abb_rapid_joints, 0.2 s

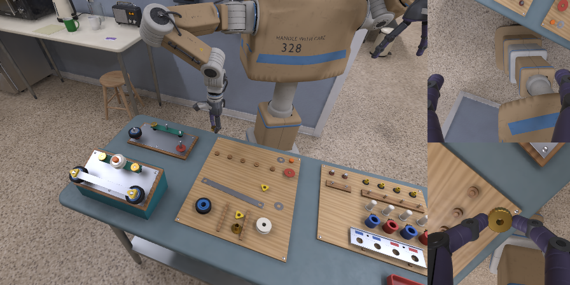R joints 112 64 -146 145 -59 -23 -31, 185 -360 1000, 0 0 -100, -98 -18 0, 24, tips 0 -19 145, 0 21 146. L joints 149 27 -103 113 -84 54 -97, 282 201 1341, 0 0 -100, 0 -100 0, 126, tips 0 75 146, 0 -74 147. Torso joints 662. Base. Camera 915 -449 1653, -70 8 -71, 11 99 0
T_ROB_R: MoveAbsJ [111.6,63.5,-146.2,144.9,-58.8,-23.0,-30.5], vmax, fine, tool0;
T_ROB_R: g_MoveTo 23.5;
T_ROB_R: Set_thumb [0.0,-18.9,145.4];
T_ROB_R: Set_index [0.0,21.2,146.0];
T_ROB_L: MoveAbsJ [149.4,26.8,-102.8,113.1,-84.2,54.0,-97.0], vmax, fine, tool0;
T_ROB_L: g_MoveTo 126.1;
T_ROB_L: Set_thumb [0.0,74.6,146.0];
T_ROB_L: Set_index [0.0,-74.0,146.6];
Set_torso [662.3];
Set_base [0.0,0.0,0.0];

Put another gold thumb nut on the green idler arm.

T_ROB_R: MoveAbsJ [114.6,70.4,-148.1,144.8,-61.8,-22.7,-43.6], vmax, fine, tool0;
T_ROB_R: g_MoveTo 8.6;
T_ROB_R: Set_thumb [0.0,-9.3,142.5];
T_ROB_R: Set_index [0.0,7.5,141.6];
T_ROB_L: MoveAbsJ [149.3,26.7,-102.8,113.0,-84.2,54.0,-97.0], vmax, fine, tool0;
Set_base [-0.1,0.1,0.0];
